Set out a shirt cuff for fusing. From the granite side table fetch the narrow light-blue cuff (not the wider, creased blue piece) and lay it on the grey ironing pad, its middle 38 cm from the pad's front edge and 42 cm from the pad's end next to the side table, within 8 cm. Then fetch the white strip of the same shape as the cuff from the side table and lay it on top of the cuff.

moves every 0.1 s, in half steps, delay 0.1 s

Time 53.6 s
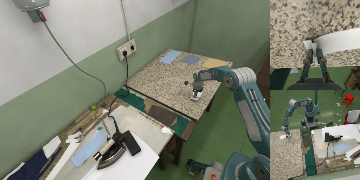C542 R590706443500600500566500575009

R501454498
R501470498
hold
R501496498
hold
hold
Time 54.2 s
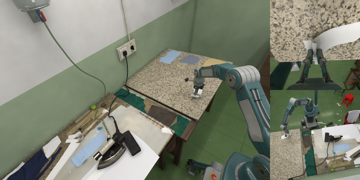C542 R590699443500600500566500575009

R499490498
R499484496
R501476496
R501468498500502500500
R499460498
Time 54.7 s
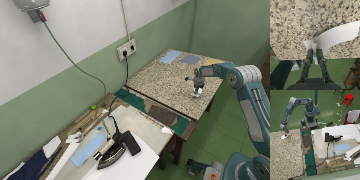C542 R590696443500600500566500575009

R497454495500502500500
R497448495500502500500
R495442497
R491436494500502500500
R490434491500504500500
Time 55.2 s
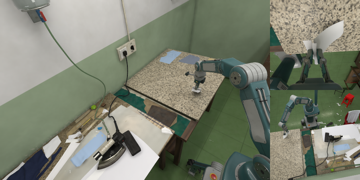C542 R589683442500600500567500574009

R486428490
R482422489500502500500
R477418486500504500500
R472416482500504500500
R464416478500504500500
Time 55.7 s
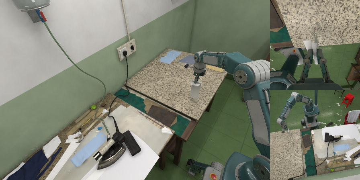C542 R584663440500600500570500572009

R457418476
R451422473500504500500
R447424467
R440428461500504500500
R435434458498504501500
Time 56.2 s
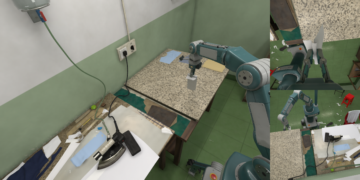C542 R571642433501600501572499570009

R431438455499504502500
R429446454500504500500
R424452451500504500500
R424460453500504500500
R426464451500504500500
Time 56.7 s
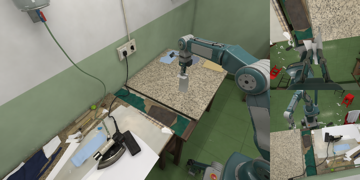C542 R551628421501600500575499566009

R426472451499504502500
R428478452499504502500
R430480452
R432482453500504500500
R435486456
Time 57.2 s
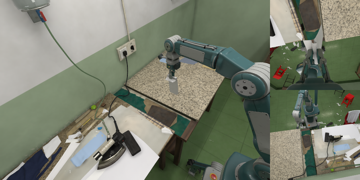C542 R531622408501600500577499564009

R441490457499502502500
R444492460499502502500
R450492464500502500500
R455492467498502499500
R460494471
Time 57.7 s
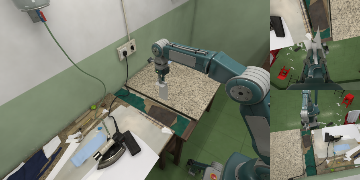C542 R516620398501600500579499562009

R465496474500502500500
R471496478
R476496481499502502500
R483498487
R490498491
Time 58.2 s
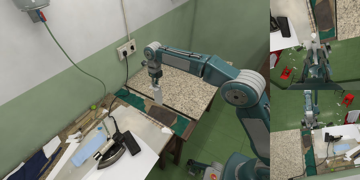C542 R507620391500600500580500560009

R495498495
hold
hold
hold
hold
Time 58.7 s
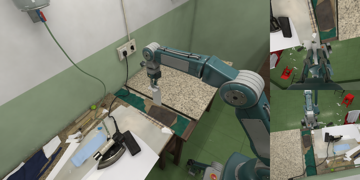C542 R505620391500600500580500560009

hold
hold
hold
hold
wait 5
B500502500
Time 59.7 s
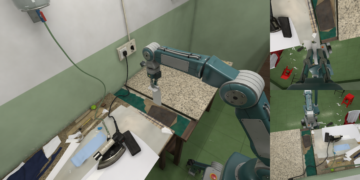C542 R506620391500600500580500560009

B500511502
B501524504
R498496493 B501538506
R494496490502500499500 B501550508
B500558510
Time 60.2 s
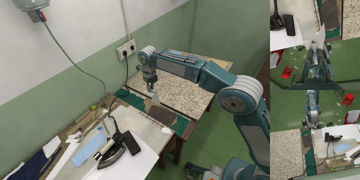C542 R498620381500600499579500561009

B501561511
B501561511
B501559510
B501554509
B501546508
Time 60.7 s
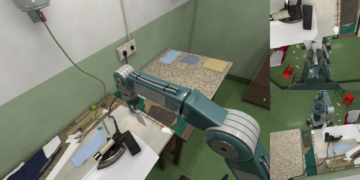C542 R475620348501600500577499564009

B500535507
B500523505
B501510502
B507501503
B519498508
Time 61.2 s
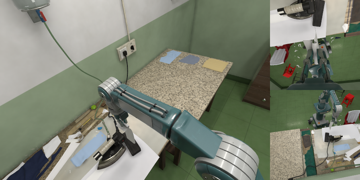C542 R465620334501600500575499566009

R502498501 B534498514
B547499519
B555499522
B559498524
B558498524
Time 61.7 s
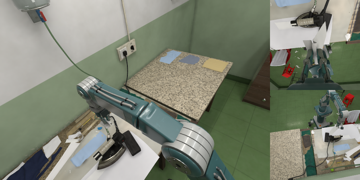C542 R441620340501600500571500570009

B555497523
B547497520
B537498516
B523499510
hold
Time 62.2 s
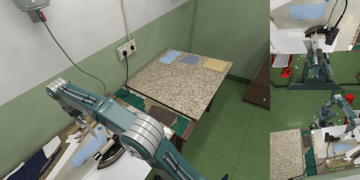C542 R413620343501600500566500576009

hold
hold
hold
hold
hold
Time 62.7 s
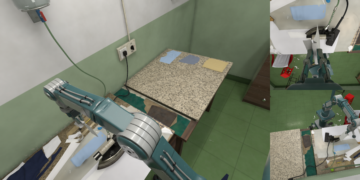C542 R412620342501600500565500576009

hold
hold
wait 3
R499500502
R497502505
R495506509500502500500
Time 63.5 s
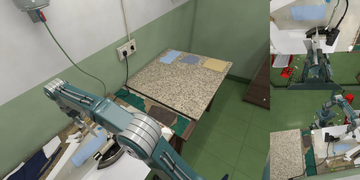C542 R412620343501600500565500576009

R493508513
R489512518500502500500
R489516520500504500500
R489520524
R489524526499504502500
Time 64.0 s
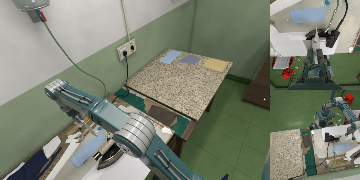C542 R409624346501600500567499574009

R488526528
R488530528502504501500
R488534528502504501500
R492536529500506500500
R494536531500506500500
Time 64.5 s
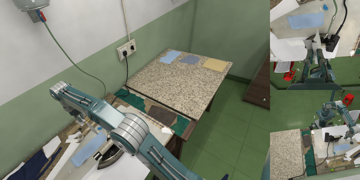C542 R405632354500600500570499572009

R496538530500506500500
R499540529
R501542527500504500500
R502540523500506500500
R505538520
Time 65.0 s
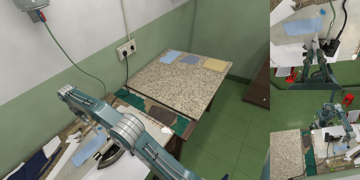C542 R403644362501600500573499568009

R506538518501504502500
R506534516501504502500
R505530512500504500500
R506528510
R507522506500502500500
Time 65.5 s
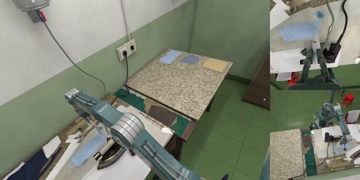C542 R404654367500600500576500565009

R507518504
R505512503502502501500
R506506502
R504502501
hold
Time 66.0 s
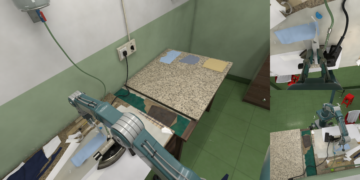C542 R405659368501600500577499564009

hold
hold
hold
hold
R501496496
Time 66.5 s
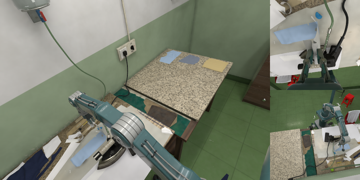C542 R405660368501600501577499564009

hold
R501496496
hold
hold
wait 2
R502502501
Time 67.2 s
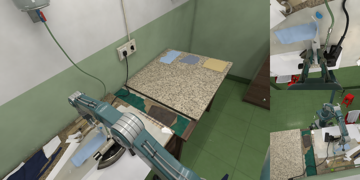C542 R405659368500600501577499564009

R502506501
R501508498
R499508496
R494508490
R490506485
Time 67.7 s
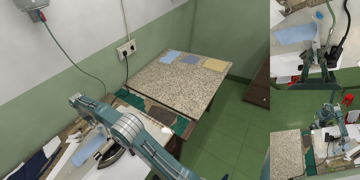C542 R405662368501600501577499564009

R484510481
R481514478
R481518478
R483520479
R481524476
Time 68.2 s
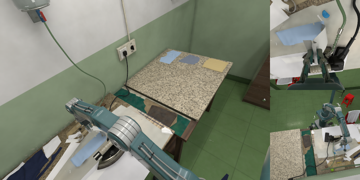C542 R400667362501600501577499564009

R481524476
R481526476
R481528476
R480528474
R479528476
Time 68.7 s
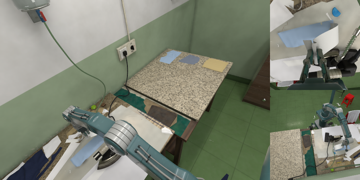C542 R394675356501600501577499564009

R481528476
R481530476
R481528476
R481528478
R481530478
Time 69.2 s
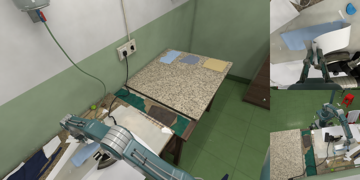C542 R388683350501600501577499564009

R483528479
R484526481
R488522484
R494512490
R499502498
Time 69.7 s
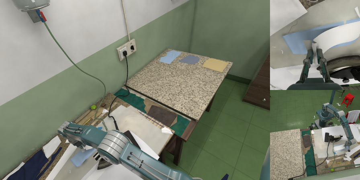C542 R384691345501600501577499564009

hold
hold
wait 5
R496506493
R490514485498498499500
R488520482
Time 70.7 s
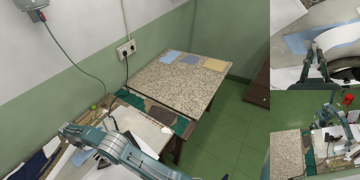C542 R383692344500600501577499564009

R490520485499496502500
R490522485499494502500
R491522485500494500500
R495522488500496500500
R498518493500496500500
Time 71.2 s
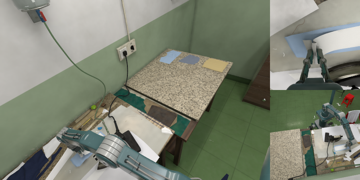C542 R380698340501600500574500567009

R499508496
hold
R502496501
hold
R502498501
R502502501
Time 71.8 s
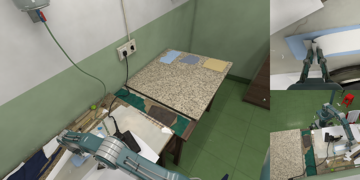C542 R379701339501600500573500568009

R501508502
R501510504
R501510504
R503508505
R503506503
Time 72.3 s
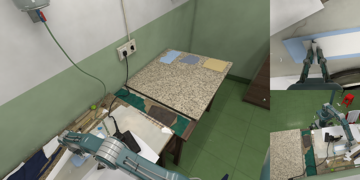C542 R379704340501600500573500568009

R502502501
R502500501
hold
hold
R501496498500498500514
R499496496500498500506
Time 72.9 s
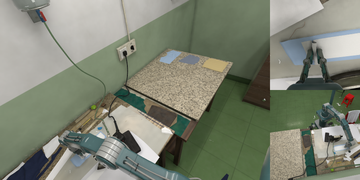C542 R379705340501600500573500568009

R499496496500496500500
R501496498500492500506
R501498498500490500500
R499498496499490502500
hold
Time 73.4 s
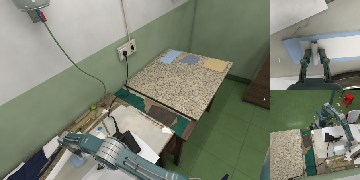C542 R378705339501600500569499572021

R501496498
hold
hold
R502498501
R502500501500500500505
R501500498
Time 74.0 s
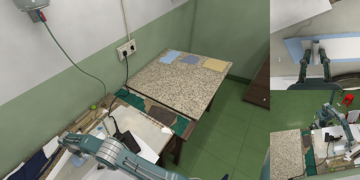C542 R378706339500600500567500574021

R499498496500500500509
R499498496
R499498496500500500505
R499500496
R497500495500500500505
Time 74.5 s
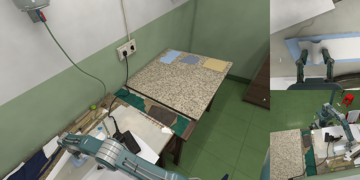C542 R377706338501600500567500574036

R497500495
R497500495502500501505
hold
R499498498500500500504
R499500498
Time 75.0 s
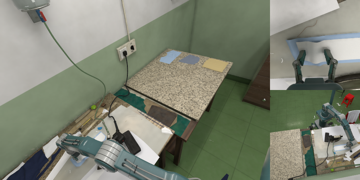C542 R376706337501600501567499574047

R499500496500500500504
R501500496
R501500498
hold
hold
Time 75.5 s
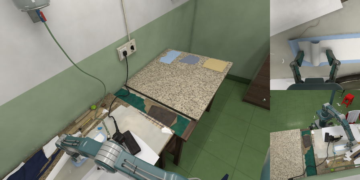C542 R375707336501600500567499574053

hold
R502500501
R502502501
R502502501502500499500
R502502501502500499503
R501504498
R499504498500500500505
